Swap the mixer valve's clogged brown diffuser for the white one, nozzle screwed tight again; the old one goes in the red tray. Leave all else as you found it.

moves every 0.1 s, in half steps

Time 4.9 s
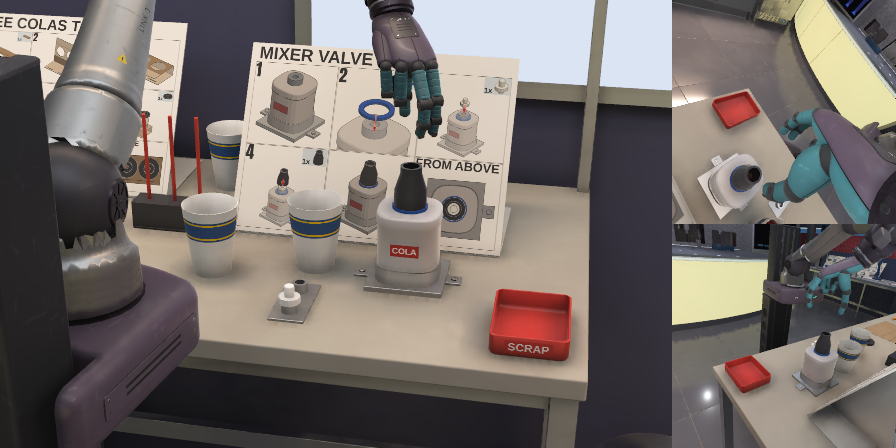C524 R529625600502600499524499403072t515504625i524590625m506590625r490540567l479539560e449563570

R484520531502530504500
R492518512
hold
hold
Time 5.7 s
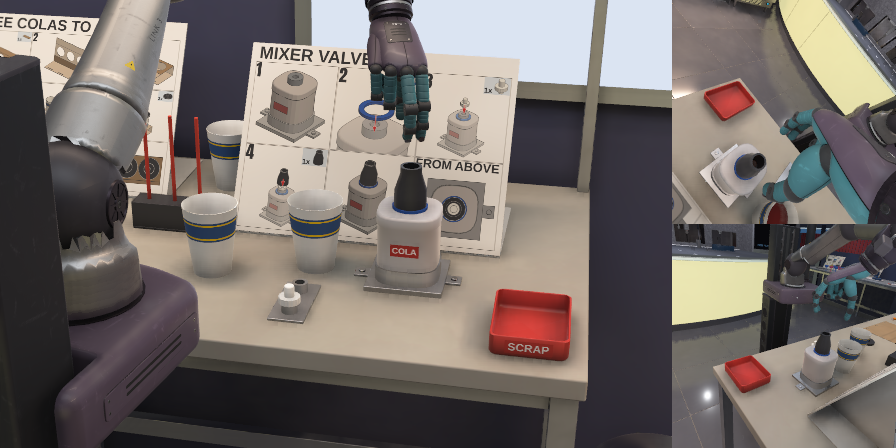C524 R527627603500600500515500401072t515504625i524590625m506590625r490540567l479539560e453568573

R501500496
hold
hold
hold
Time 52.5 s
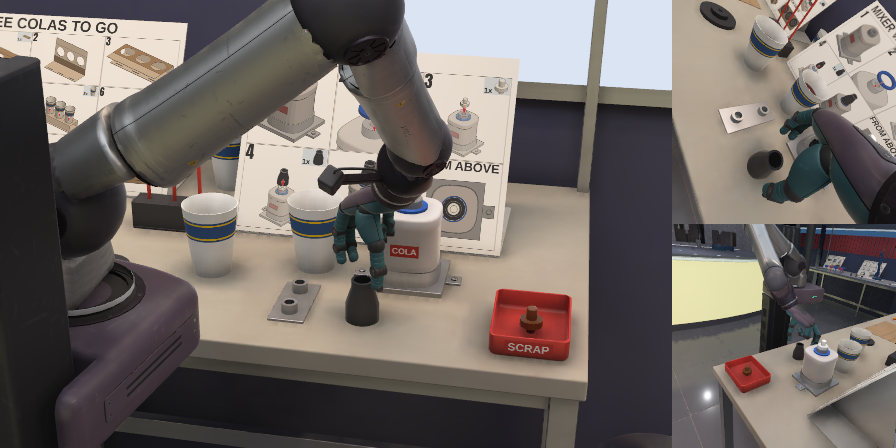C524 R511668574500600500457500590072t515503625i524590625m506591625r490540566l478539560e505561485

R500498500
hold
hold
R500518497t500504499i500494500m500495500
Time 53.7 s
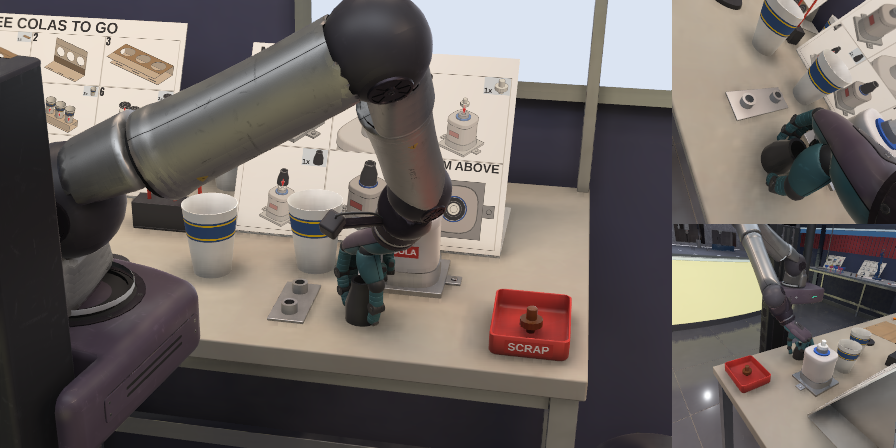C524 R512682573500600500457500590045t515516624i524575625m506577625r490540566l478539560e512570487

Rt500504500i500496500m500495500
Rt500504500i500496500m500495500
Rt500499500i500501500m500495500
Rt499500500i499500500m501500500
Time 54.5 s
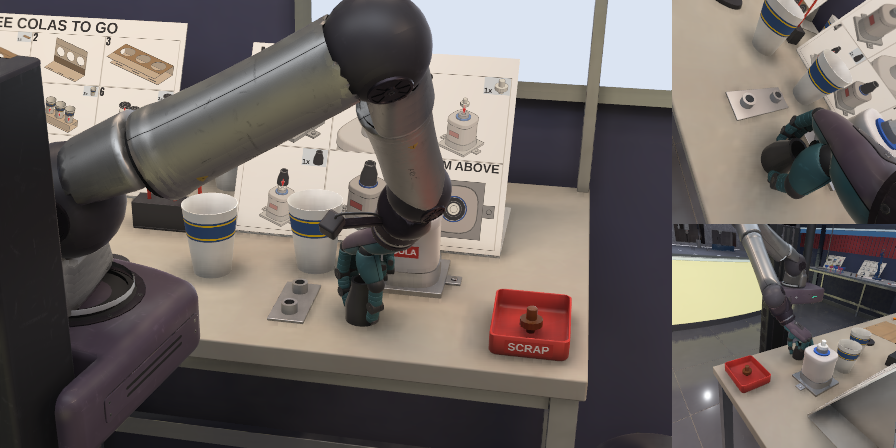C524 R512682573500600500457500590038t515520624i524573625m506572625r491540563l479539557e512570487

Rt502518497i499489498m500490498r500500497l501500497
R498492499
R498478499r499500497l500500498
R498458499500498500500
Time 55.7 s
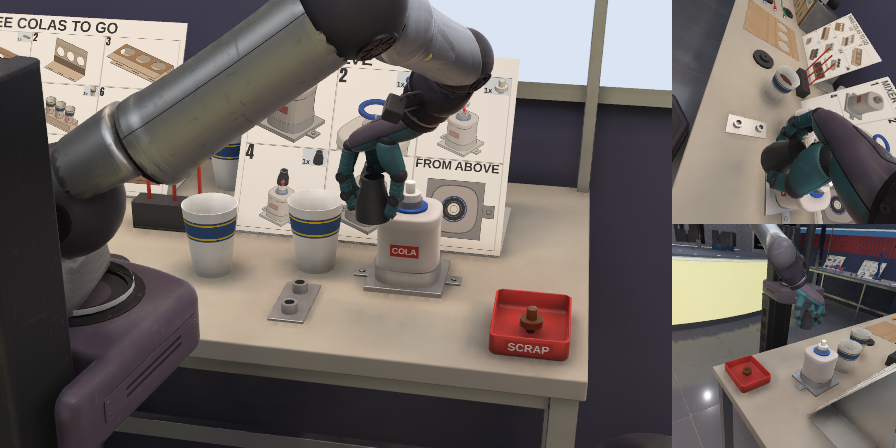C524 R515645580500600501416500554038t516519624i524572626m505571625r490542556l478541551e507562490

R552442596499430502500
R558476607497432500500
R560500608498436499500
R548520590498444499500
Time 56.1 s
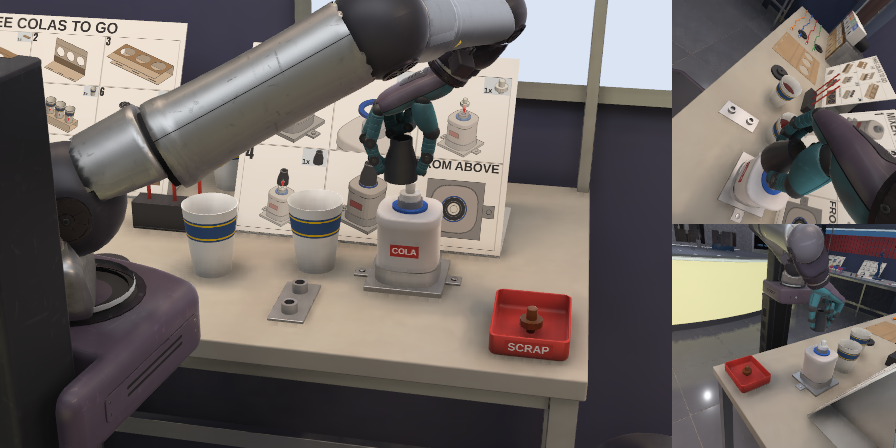C524 R525640597500600501402499519038t516519624i523572626m505571625r490542556l478542551e513573514

R531536565498458499500
R517542536498472499500
R507538517
R502526504
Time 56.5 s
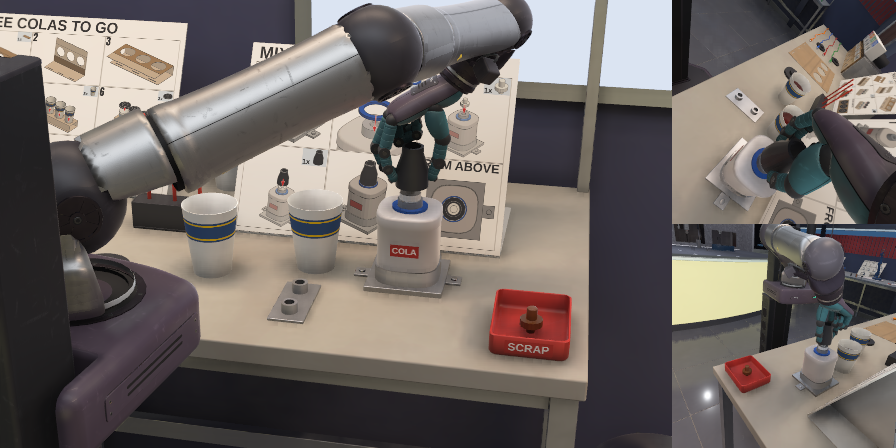C524 R529646603500600500400500503038t516519624i523572626m505571625r490542556l478542551e513584531

hold
R497504500
hold
hold
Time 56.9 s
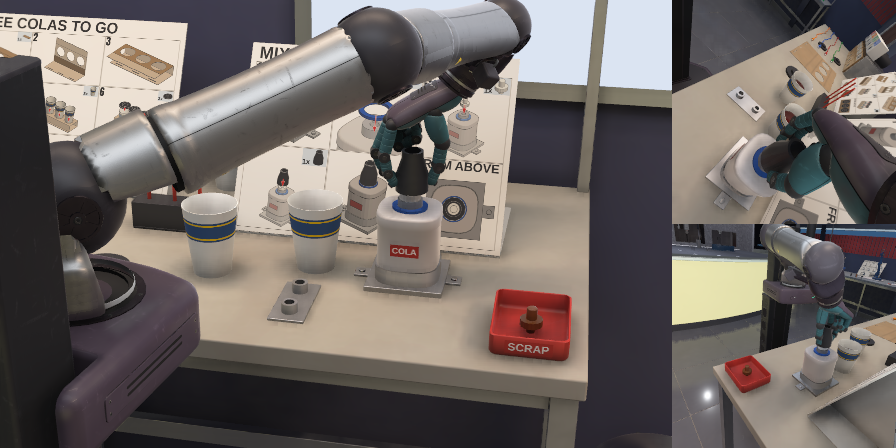C524 R529647604500600500400500503038t516519624i523572626m505571625r490542556l478542551e513585531

Rt501522495i499488497r500501499
hold
R496502499
R496506499
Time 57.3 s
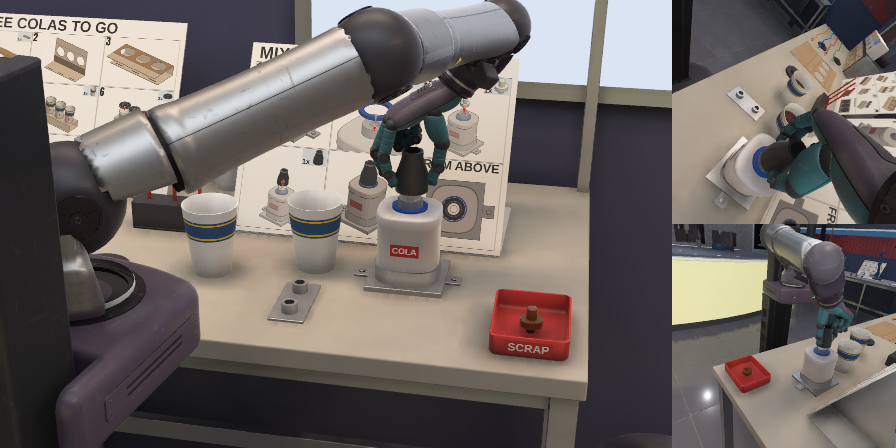C524 R529648604500600500400500503037t515519624i524572625m505571625r490543556l478542551e513585531

R494510498
R496512499
R496514499
R497514500
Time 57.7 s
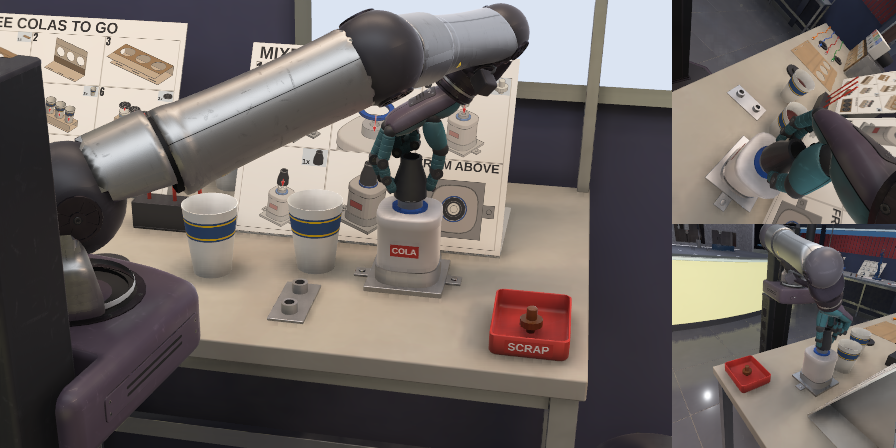C524 R528650604500600500400500503037t515519624i524572625m505571625r490543556l478542551e513585531

R498514499
R498512499
hold
hold
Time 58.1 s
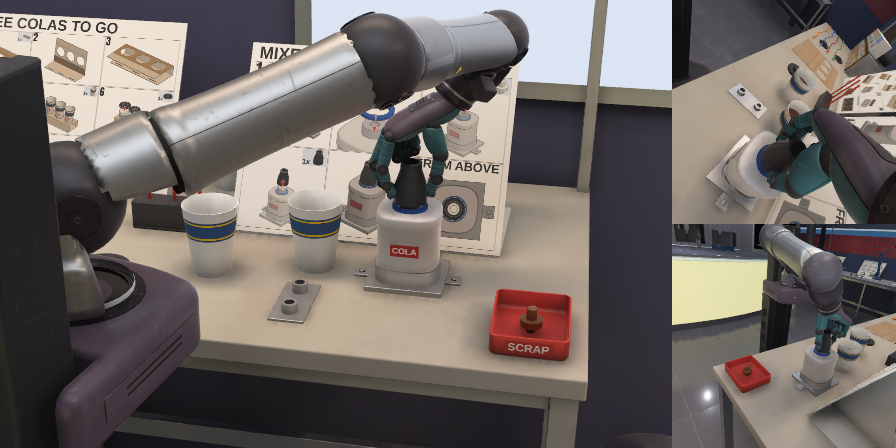C524 R528652604500600500400500503037t515519624i524571625m505571625r490543556l478542551e513586531

hold
R498502499500508500500
R501502498500520500500
R501502498500544500500
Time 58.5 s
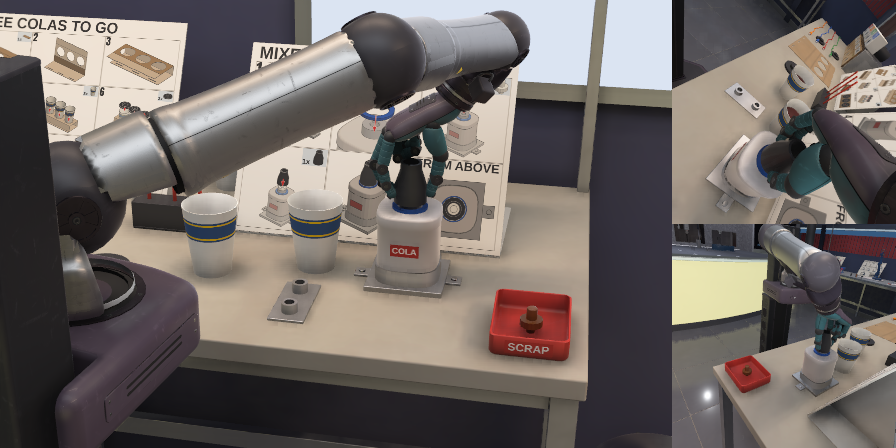C524 R528652604500600500400500509037t515519624i524572625m505571625r490543556l478542551e514586530

R501502498501566498500e514476430
R501502498501594498500
R501502498501614498500
R501502498502626501500
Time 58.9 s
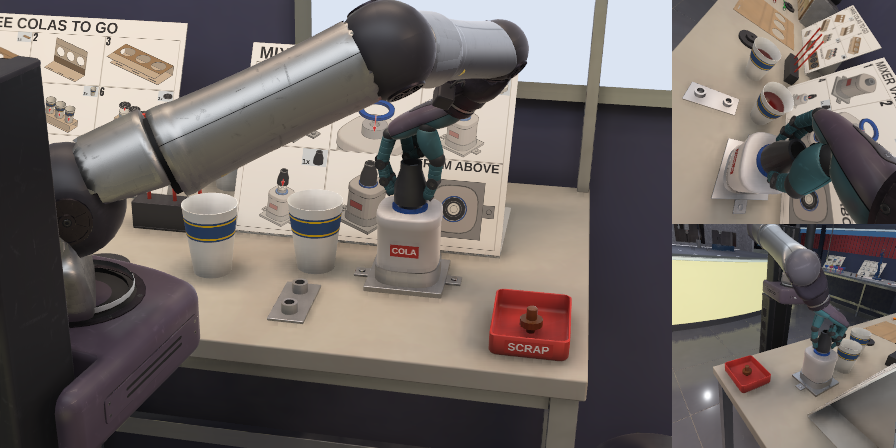C524 R528652604501600500418501558037t515519624i524572625m505571625r490543556l478542551e515580517

R500502497502630501500
R500502497502632501500
R500502497501632498500
R498504496501634498500
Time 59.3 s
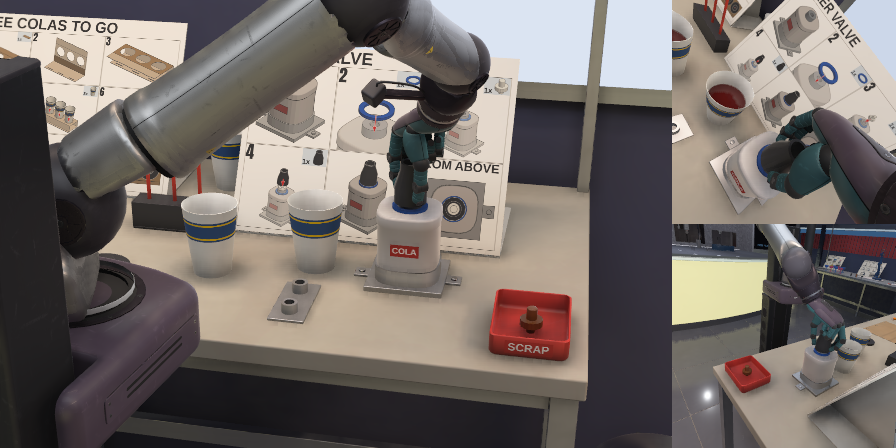C524 R529652604500600499480501598037t515519624i524571625m505571625r490543556l478542551e508563506

R498504496501630498500
R498504496501616498500
R498504496501598498500
R498504496501586498500e374442610
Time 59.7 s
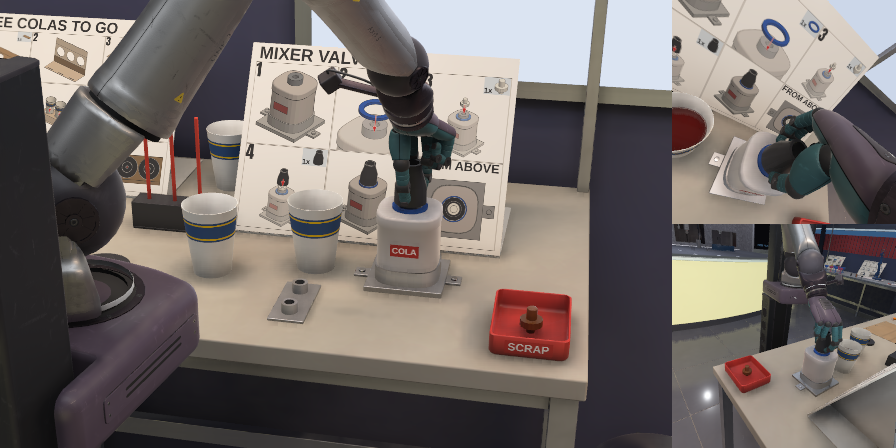C524 R529652604500600500543500590037t513519624i524571625m505571625r490543556l478542551e487545518

R498504496500580500500
R498504496500576500500e374480616
R497502497500574500500e374496613
R497502497498576499500t505522495m501491497e378510609
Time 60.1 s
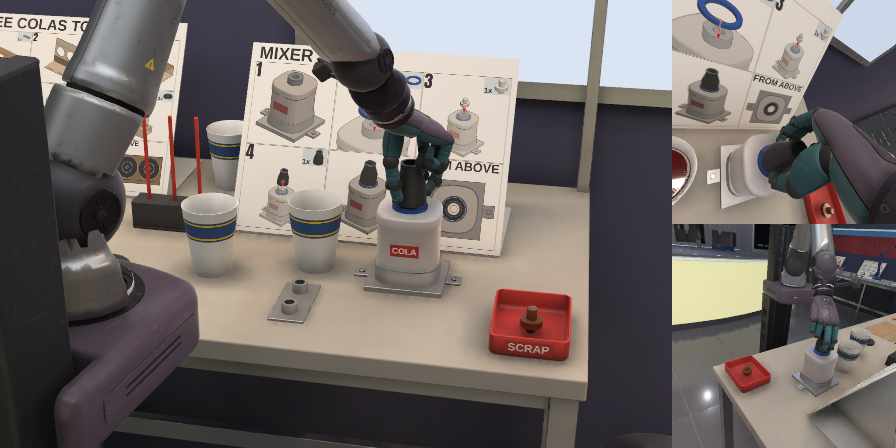C524 R529652604499600500577500564037t513519624i524571625m505571625r490543556l478542551e467540536

R497504497498586499500
R497502497498596499500e378542611
R497502497498610499500
R498502499498620499500
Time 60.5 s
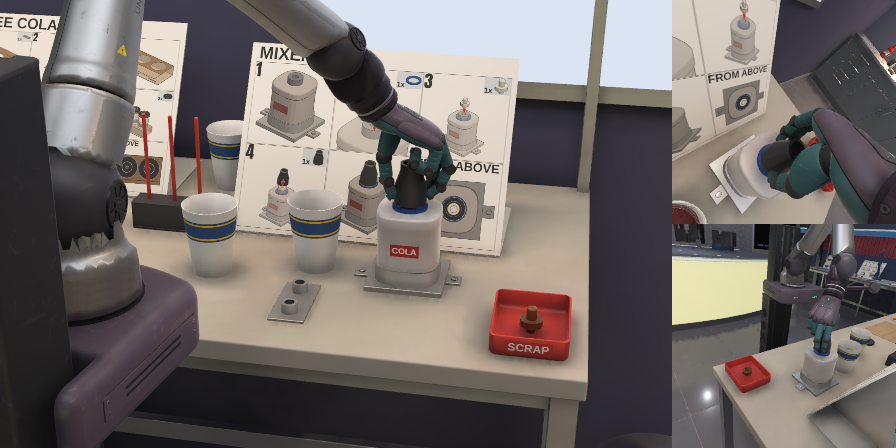C524 R529652603499600500599501514037t515519624i524572625m506571625r490543556l478542551e448545553

R497502500498628499500e438584598
R497502500498630499500
R497502500498632499500
R497502500498632499500
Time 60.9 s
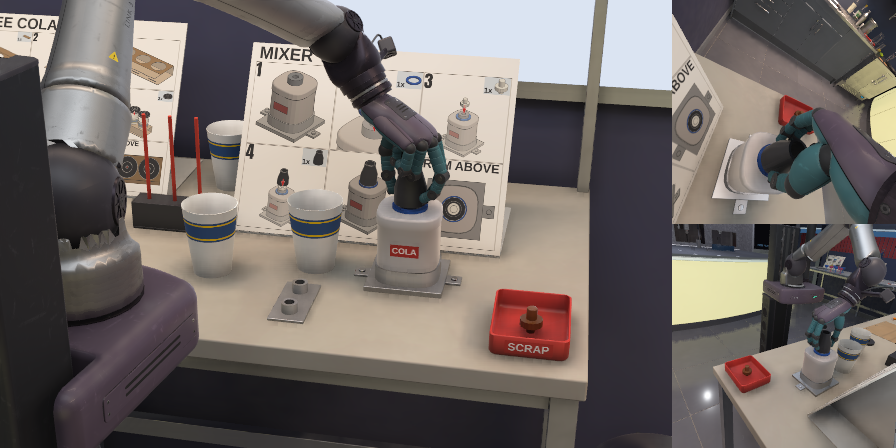C524 R529652603500600500582500443037t514519624i524572625m506571625r490543556l478542551e441558568

R499502502498632499500
R499502502500632500500
R499502502500620503500
R499502502500602503500t506521495i497487497
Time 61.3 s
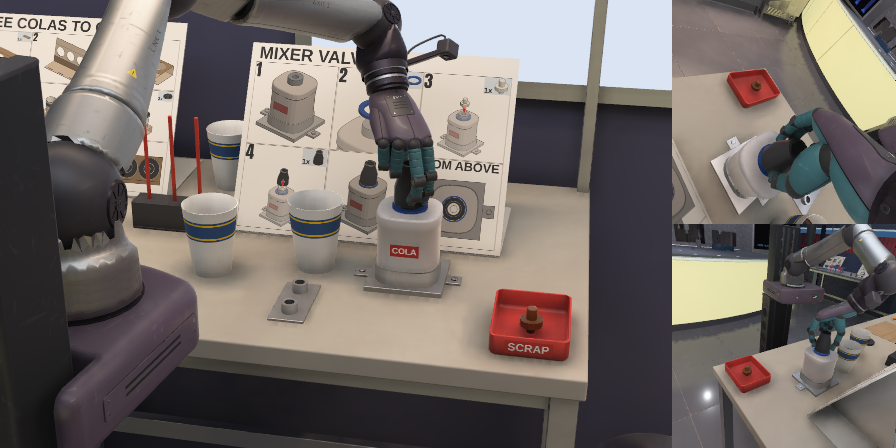C524 R529652603501600500523500403037t514520624i524572625m506572625r490543556l478542551e451574576

R500502500500572503500
R500502500500542503500
R500502500502518501500
hold
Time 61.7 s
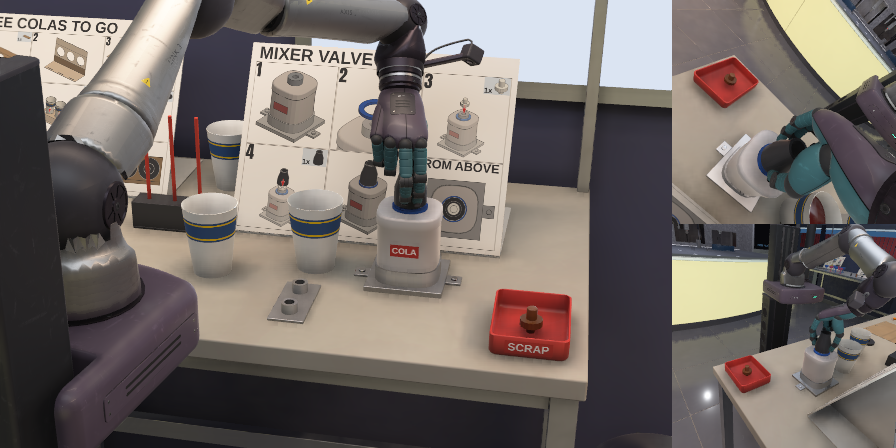C524 R528652603500600500499500400038t516520624i523573625m506572625r490543556l478542551e460580577

hold
Rt503520495i498487497
R500500500t501510499i499494499m500495499
R500500500500494500500t500499500i500501500m500501500
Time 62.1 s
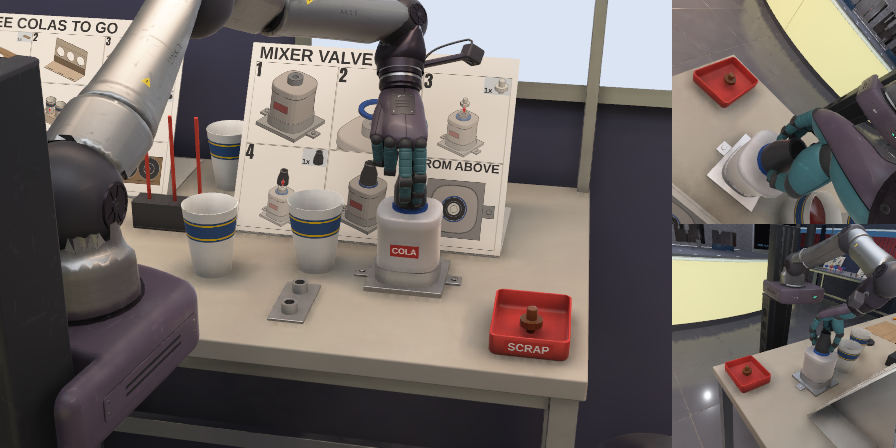C524 R528652603500600500499500400039t516519624i523574625m506572625r490543556l478542551e460580577

R500500500500474500500t500497500i500502500m500502500
R500500500500448500500t500496500i500504500m500504500
R501498498500414500500t500494500i500506500m500507500r500498502l500499502
R500496497500390500500t499496500i500505500m501506500r500499503l500499503
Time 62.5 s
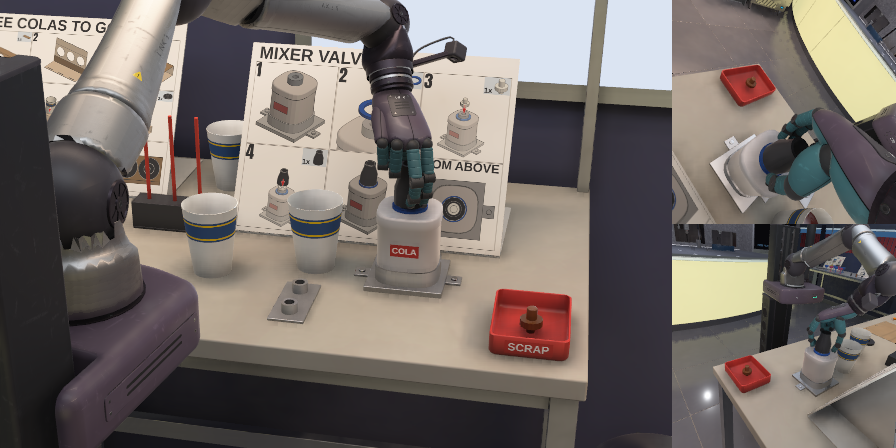C524 R529653604500600500531500405050t516514624i523579625m506579625r490542557l478541552e454576577

R498496496500374500500i500502500r500498507l501498506
R497496497500368500500m500501500l500500504
R498498499501366498500m500499500r500499503l500500502
R498498499501364498500r500500502l500500502
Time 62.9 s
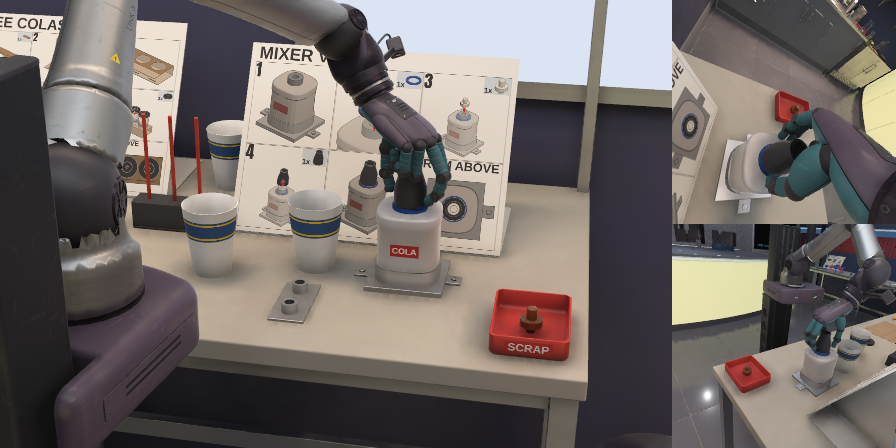C524 R529652604499600500587501451052t515513624i523580625m506581625r490540563l478540556e441561570

R497500497501364498500r500500502e509408417
R497500497500366497500r500500502
R497500497501376498500r500500502l500500501
R498498499501388498500
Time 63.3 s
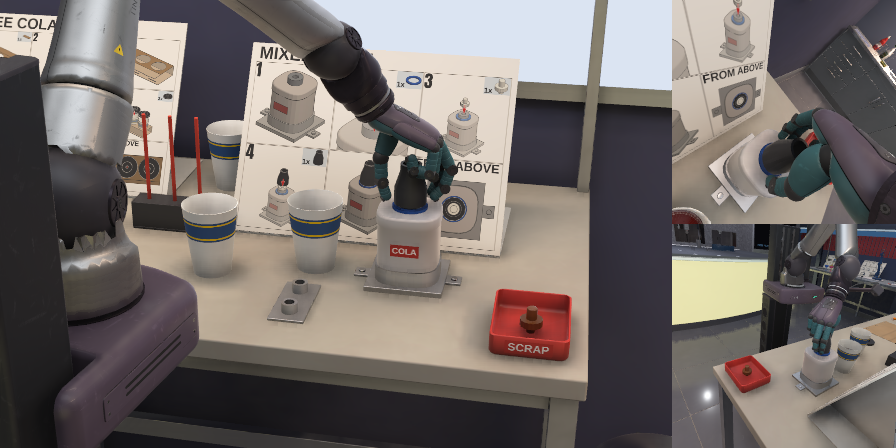C524 R528653603499600499597501524052t515513624i523580625m507580625r490540565l478540558e446546556

R498496499503400500500
R501494498503410500500l501499501e619468392
R501494498503420500500
R501494498503424500500
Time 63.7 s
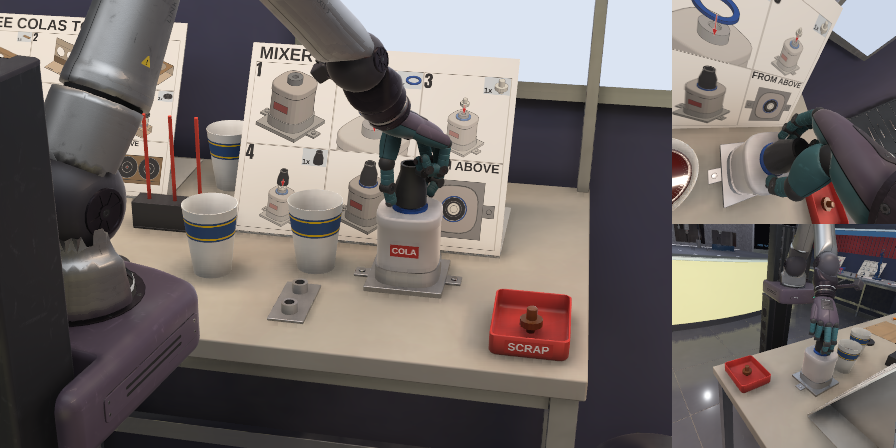C524 R528653604500600499573501568052t515513624i523580625m507580625r490540566l479539559e464540539

R501496498503424500500e630514382
R503494497503422500500
R501494498503420500500e626546387
R501494498502410501500
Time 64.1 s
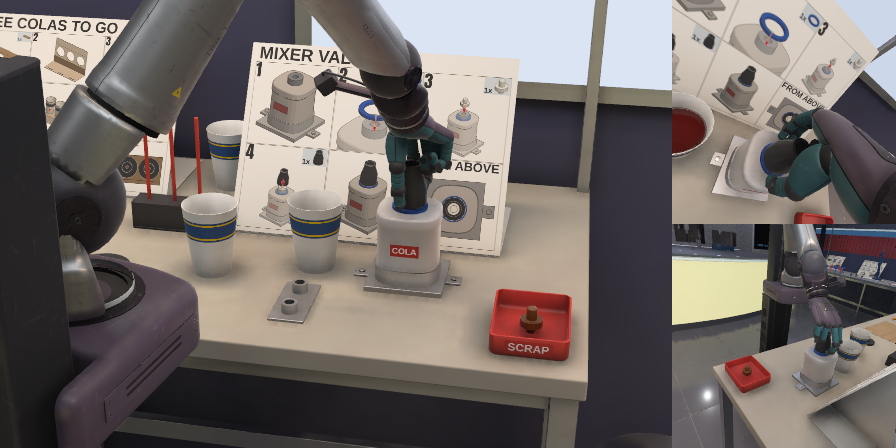C524 R528653603501600498536502593052t515513624i523580625m507580625r490540566l479539559e485543520

R503492500503394503500e633598393
R504492498503378503500
R504492498506370502500
R504494495503366503500
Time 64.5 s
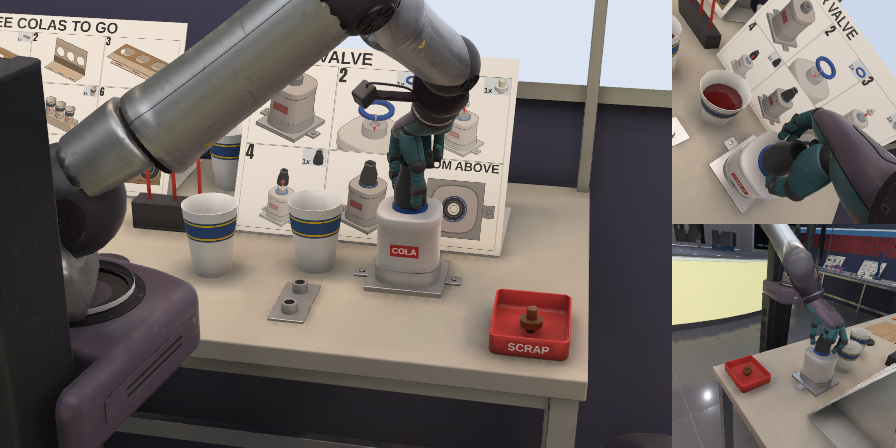C524 R528653604501600499469501595052t515513624i523580625m507580625r490540566l479539559e506560506

R504496495503366503500
R501498496500366503500
R498498496500366503500
R498498496499374502500
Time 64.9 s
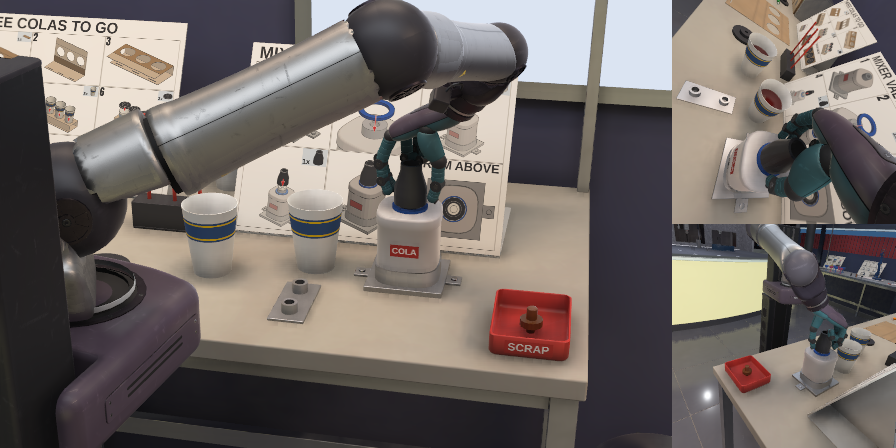C524 R529652604501600501411500546052t515513624i523580625m507580625r490540566l479539559e515579515

R498498496499392502500
R498498496499420502500
R498498496499452502500
R498498496
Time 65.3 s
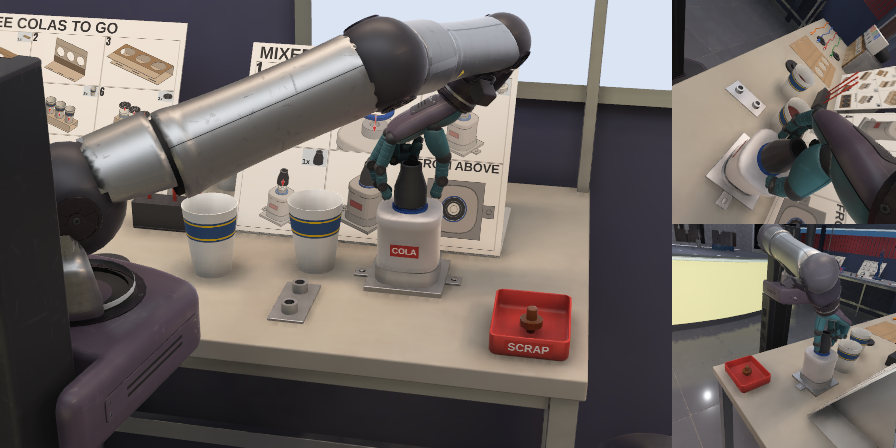C524 R529652604500600501400500504052t515513624i523580625m507580625r490540566l479539559e514587530

hold
hold
hold
Rt500505500i500495500m500495500
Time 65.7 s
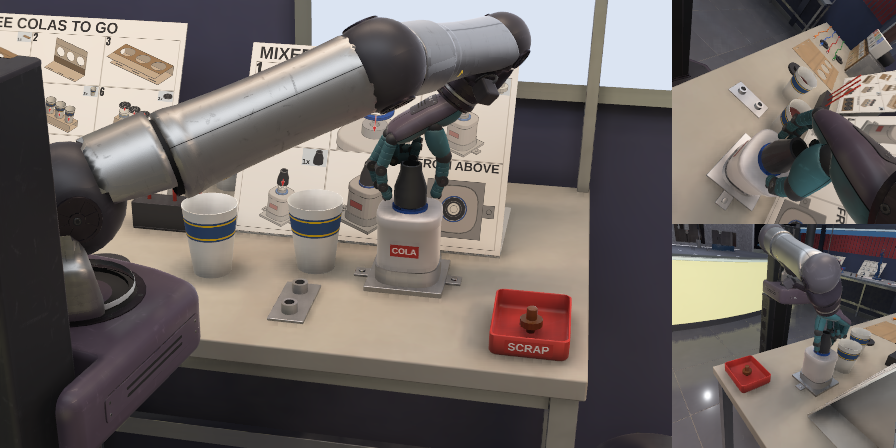C524 R529652604500600501400500503052t515513624i523580625m507580625r490540566l479539559e514587531

Rt500512500i500488500m500488500
R498498499500502500500t500512500i500488500m500488500
R498498499500508500500t500501500i500500499m500500499
R498500499500528500500t501508498i499498499m500498498r500500498l500500498
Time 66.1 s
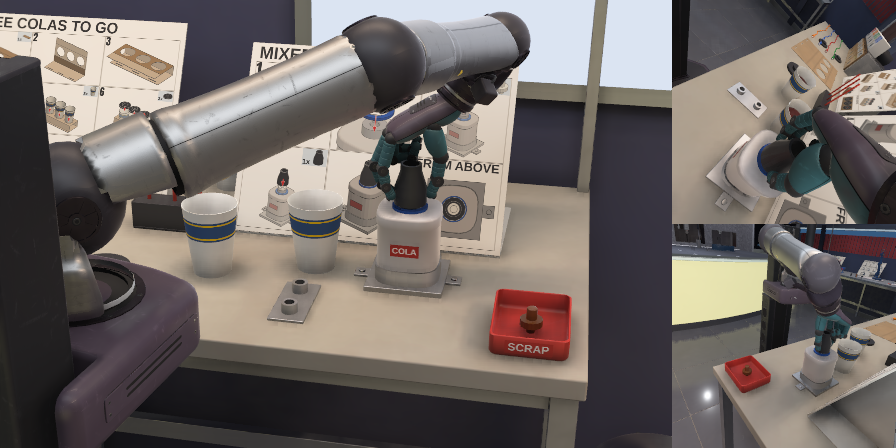C524 R529652604500600500400500505041t515519625i524575625m507574625r490540566l479539559e514587531

R498500499500550500500t501517496i499493498m499494497r500500497
R498498499500582500500t502519495i499491498m499492497r500500497l501500497
R497498497500608500500t502521496i499488498m500489498r500500497
R497498497500626500500m500490498r500500497l501501497e493426387
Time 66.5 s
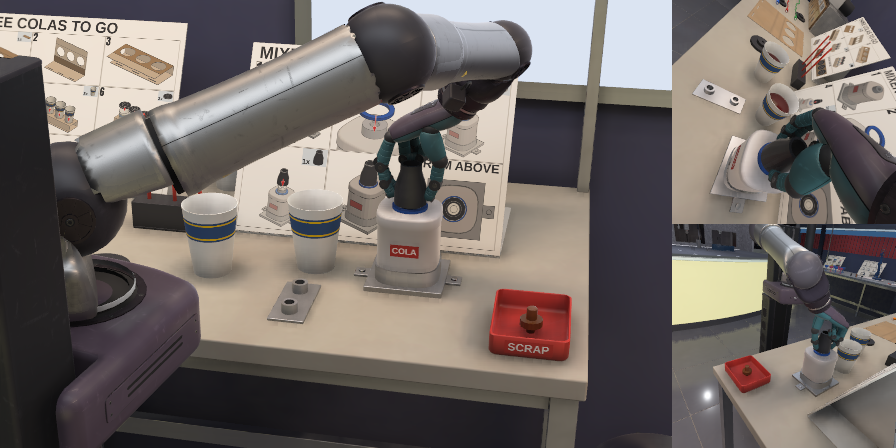C524 R529653604500600500413501550037t514521624i524574625m506573625r490540562l479539556e515581520

R497498497500632500500t503520495r500500497
R497498497503634500500t503521495r500500497l500500498
R497498497503634500500t504521495r500500497l500500498
R496500499503634500500
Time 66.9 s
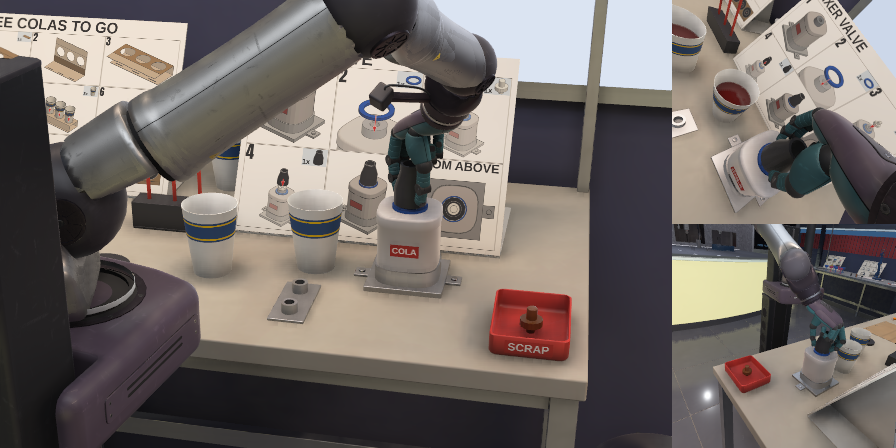C524 R529653604500600499472501596037t514520624i524573625m506572625r491540558l479540553e509565506

R496500499501632498500
R496500499501618498500r499501499l500501499
R496500499501604498500
R496500499501592498500e369430614
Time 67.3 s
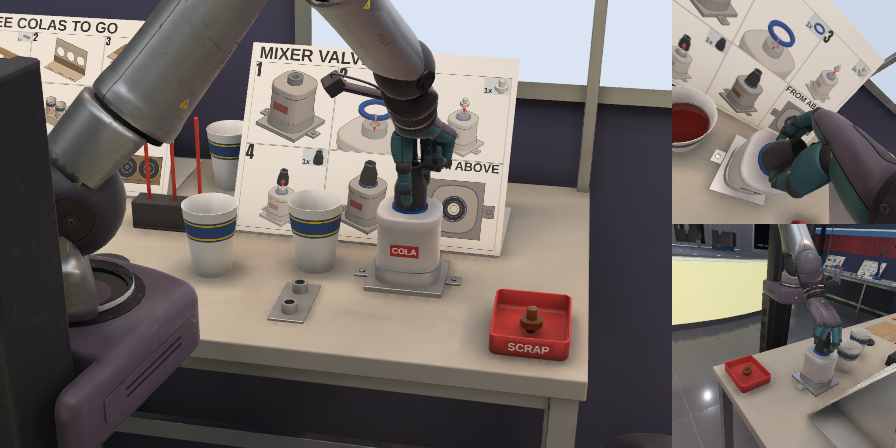C524 R529653603499600499538501592037t514520624i524573625m506572625r490541557l479541552e490546516

R497500500501584498500t505522495r500501499l500501499
R497498500500578497500e367470618
R497498500498574499500
R497498500498574499500r500502499
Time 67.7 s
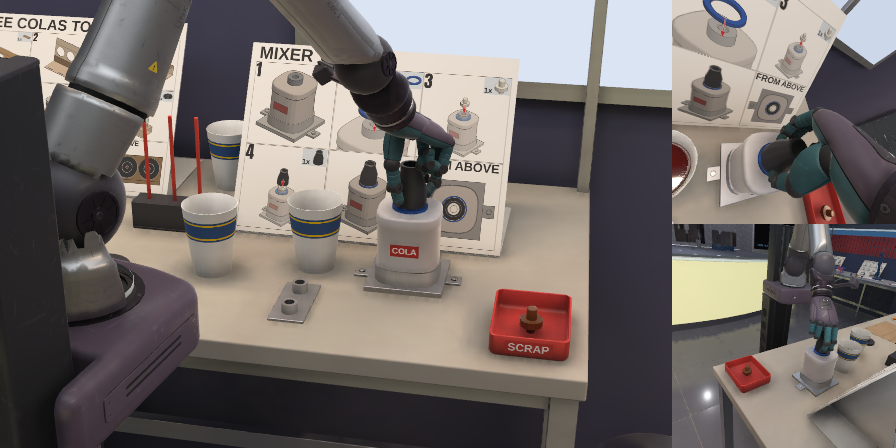C524 R529653603499600500575501566037t514520624i524573625m506572625r490541556l478542551e470540534

R497500500498582499500e373520612
R497498500500590497500
R499498502500602497500
R499498502498614496500e402566606
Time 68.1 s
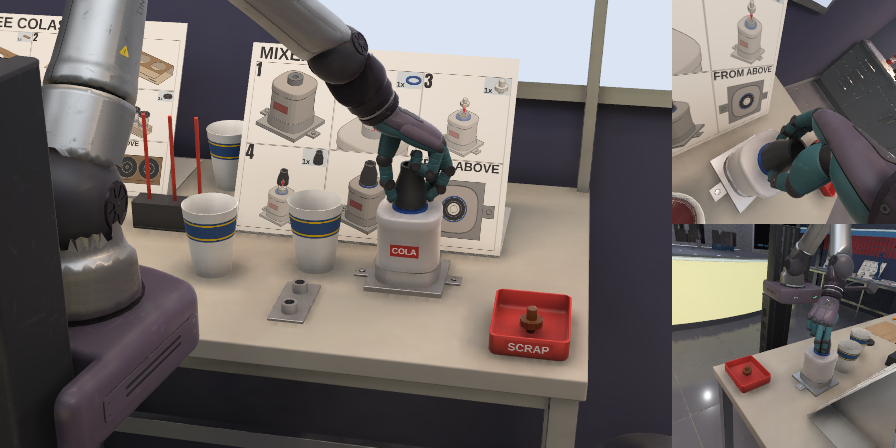C524 R529653603499600500598501520037t515520624i524573625m506572625r490543556l478542551e450544552

R499498502497626497500
R499498502497632497500
R499498502498634499500
R499498502498634499500
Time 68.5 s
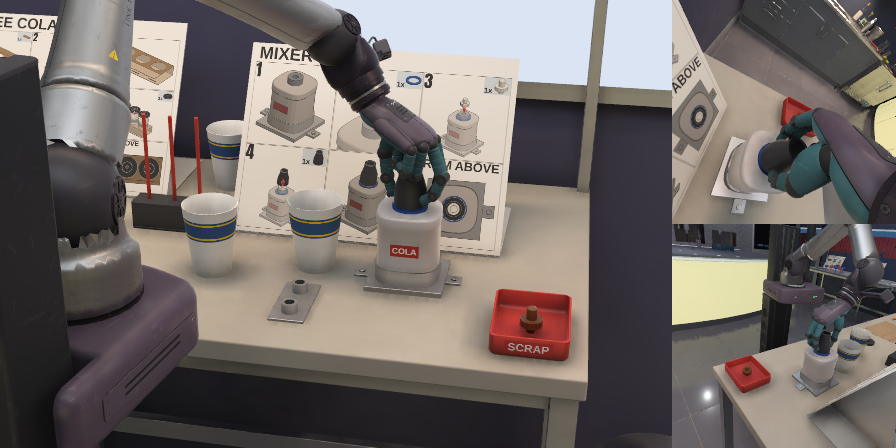C524 R529653603500600500585500447037t514520624i524573625m506572625r490543556l478542551e441557567

R500498503500634500500
R500498503499634502500
R500498500499626502500
R500498500499608502500t507522495i498489498
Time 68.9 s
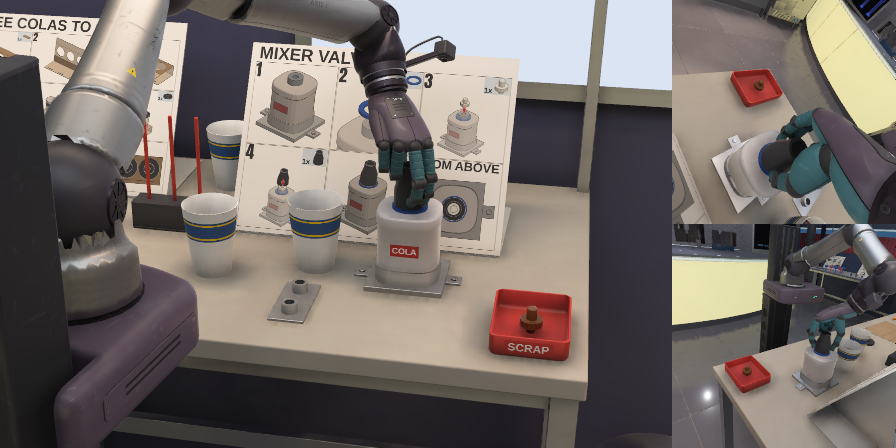C524 R528653603500600500526500403037t513521624i524573625m506572625r490543556l478542551e451573576

R500498500499580502500
R500498500499546502500
hold
R501498498
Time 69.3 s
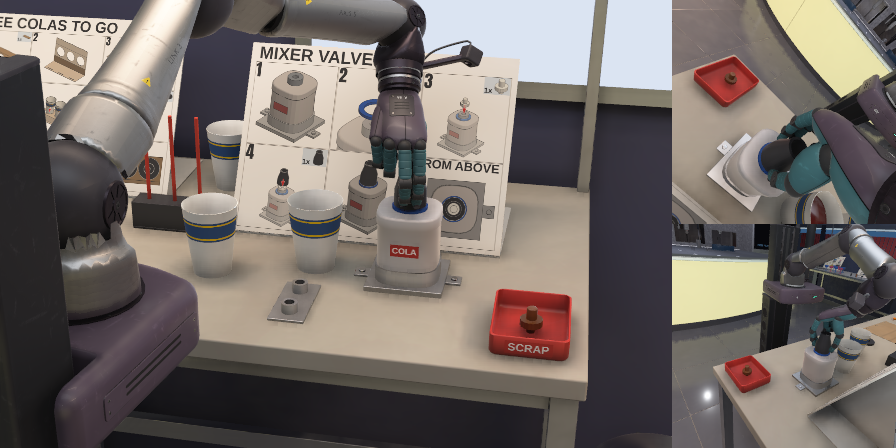C524 R528653604500600500499500400037t515521624i523574626m506572625r490543556l478542551e460580577

hold
hold
R500498497500500500500
hold
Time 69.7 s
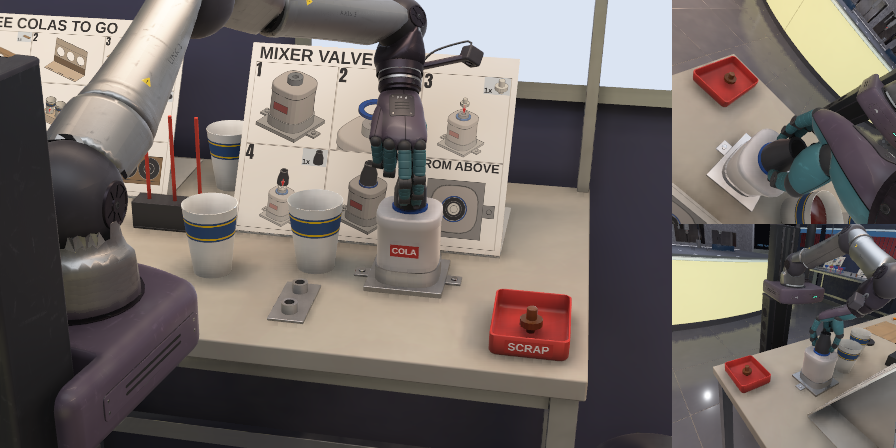C524 R528653604500600500498500400037t516521624i523574626m506572625r490543556l478542551e460580577

Rt504521494
hold
Rt502514497i499492498m500494498
R501498498500498500500t501503500i500498500m500499500
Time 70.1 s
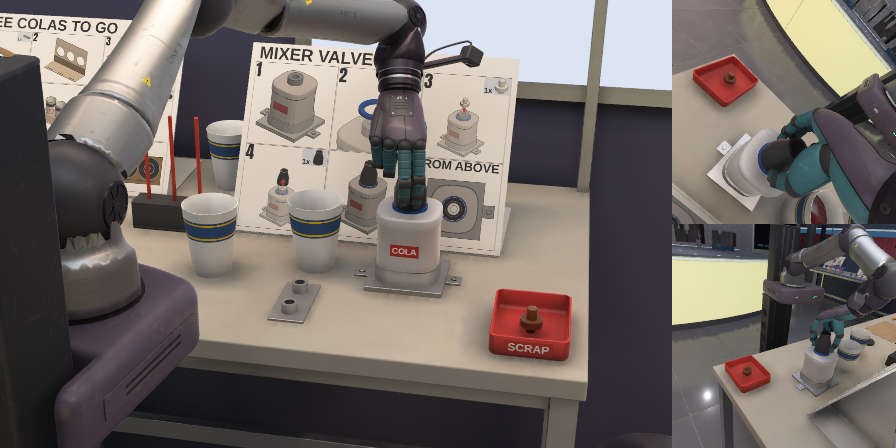C524 R528653604500600500498500400038t516520624i523574625m506572625r490543556l478542551e460579577

R501498498500490500500t500499500i500502500m500502500
R501498498500468500500t500497500i500504500m500504500
R501498498500440500500t500494500i500506500m500506500r500499501l500500501
R498498499500408500500t500493500m500507500r500498504l500500503
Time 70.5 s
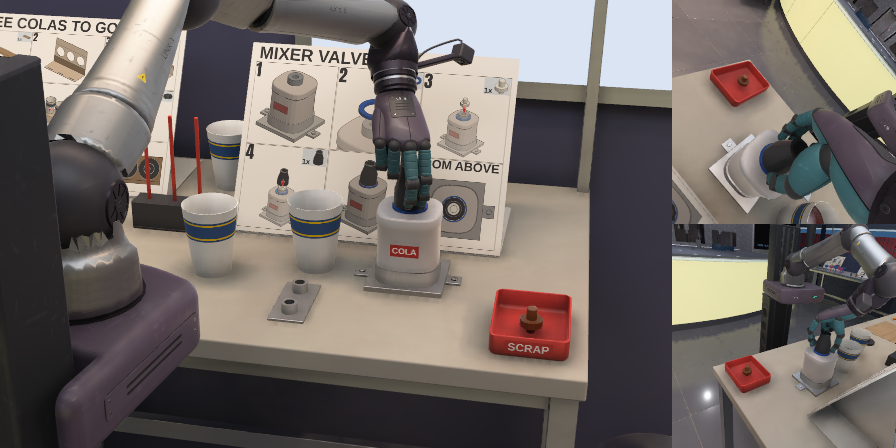C524 R529653604500600500519500402049t515515624i523579626m506578625r490542557l478542552e456577577

R498498499500386500500t500496500m500504500l500499503
R498498499500372500500t500499500r500499506l501498505
R498498499498366499500i501500500l500499503
R496498499498364499500r500499504l500500503
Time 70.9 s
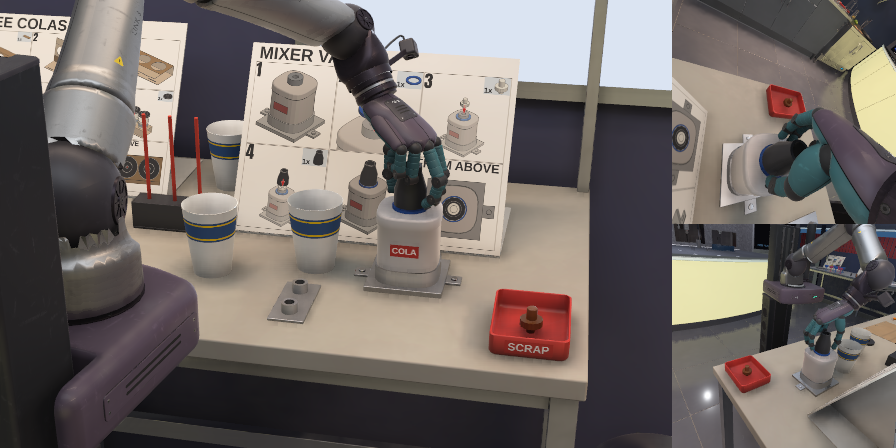C524 R529653603500600500579501438053t515513624i524581626m506581625r490541563l478540557e443564572

R496498499498364499500r500500502l500500502
R496498499498364499500r500500502
R496498499500368500500r500500502
R497500497501378498500l501500501
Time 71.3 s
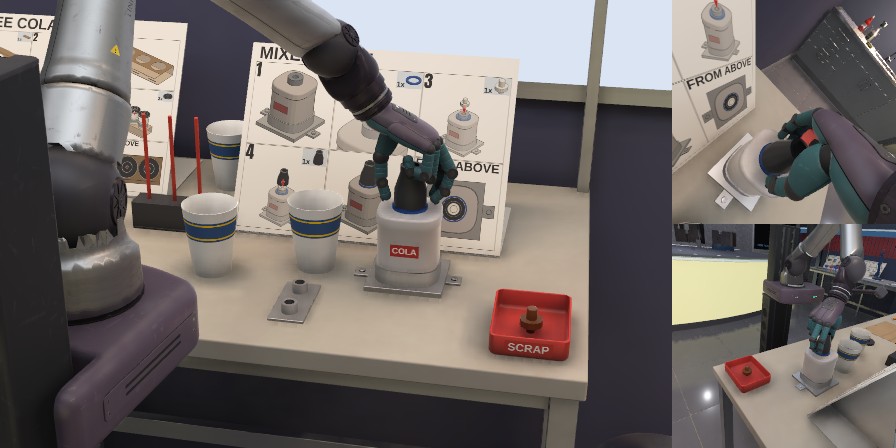C524 R529653603499600499599501510053t515513624i524581626m506581625r490540566l478540558e443549559

R498498499503390500500
R498498499503400500500l500499501
R500494500501412498500l500499501e623470390
R501492498501420498500e622486389
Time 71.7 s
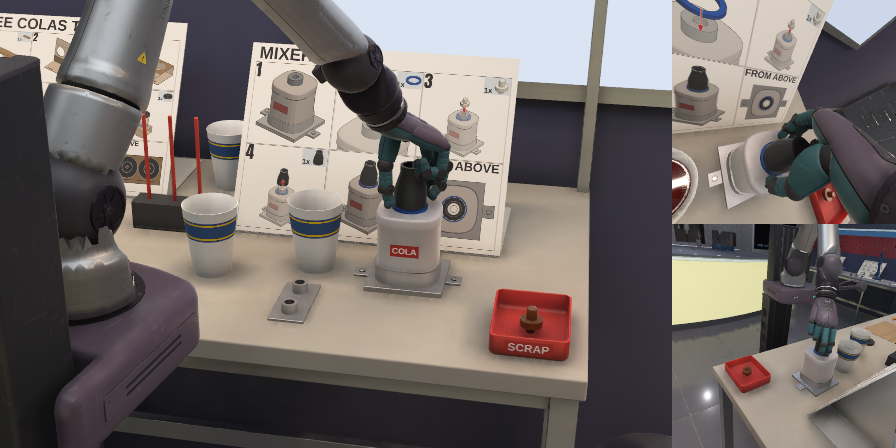C524 R528654603500600499579501562053t515513624i524581626m506581625r490540566l479539560e461541542

R500494500503424500500e622502389
R501494498503424500500
R501494498503420500500e632534379
R503492500503418500500
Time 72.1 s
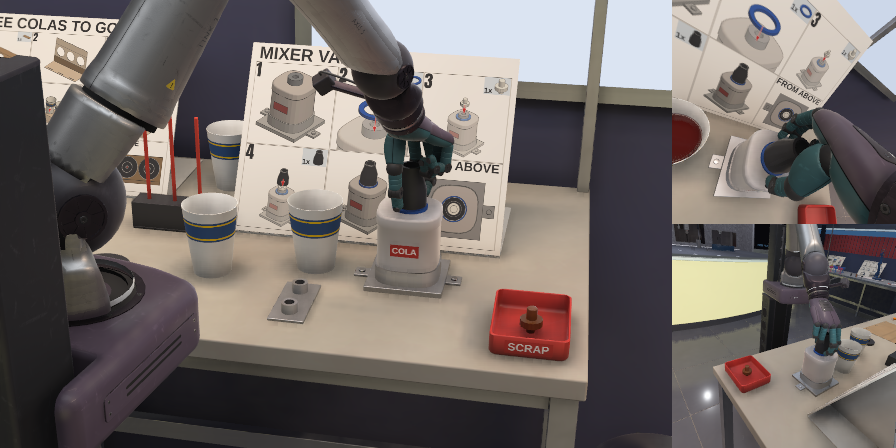C524 R528654603500600498545502589053t515513624i524581626m506581625r490540566l479539560e481542524

R502494501503406503500
R502494501503390503500e636606393
R504492498503376503500
R504492498504368501500
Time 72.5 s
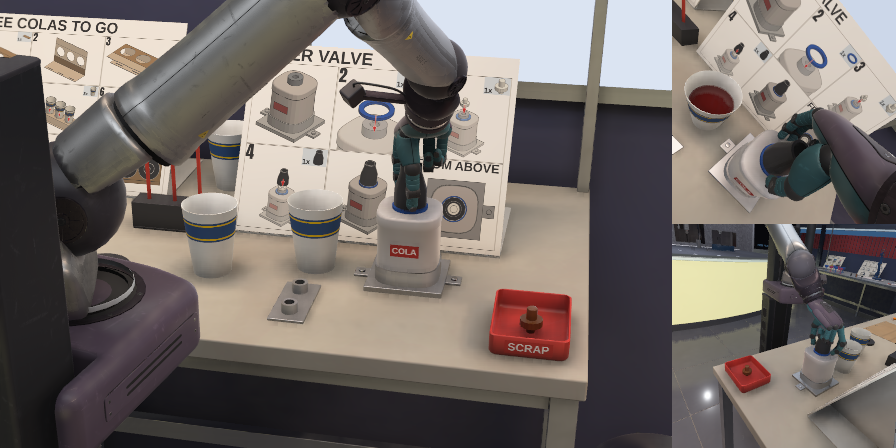C524 R528653604501600498484502599053t515513624i524581626m506581625r490540566l479539560e503557508

R503494497503366503500
R501496496503366503500
R501498496500366503500
R498498496500364503500
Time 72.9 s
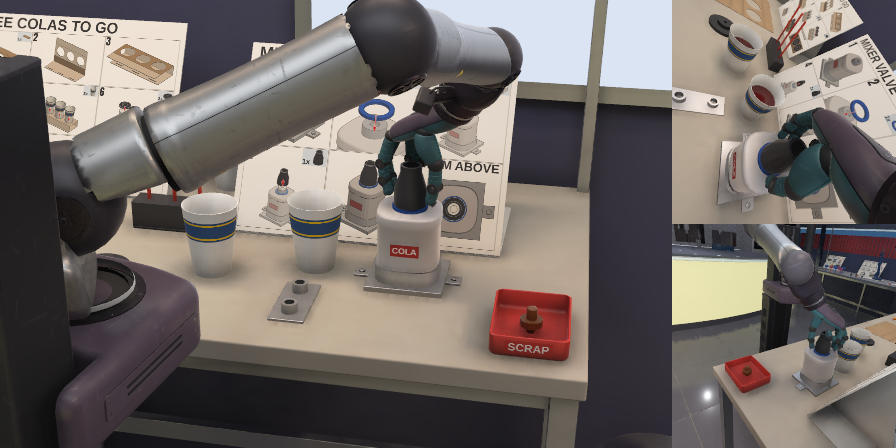C524 R529653604501600500420501560053t515513624i524581626m506581625r490540566l479539560e515576511

R497500497499376502500
R497500497499394502500
R497498497499426502500
R497498497499458502500
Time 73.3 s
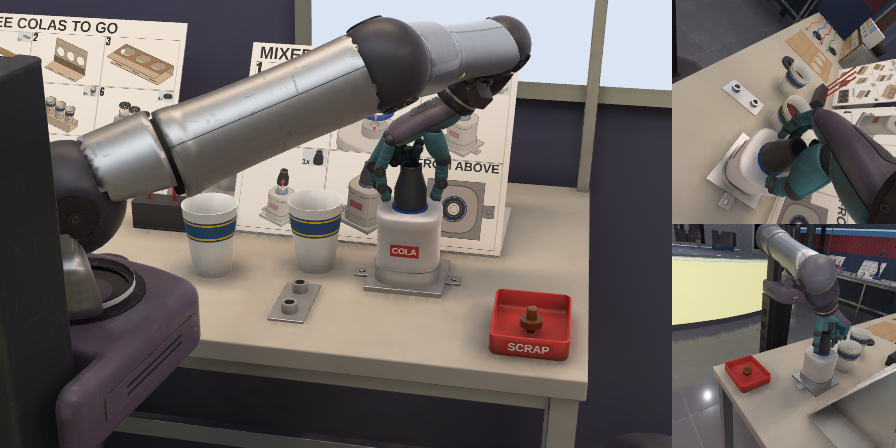C524 R529653604500600501400500507053t515513624i524581626m506581625r490540566l479539560e515587528

hold
R498498496
hold
hold
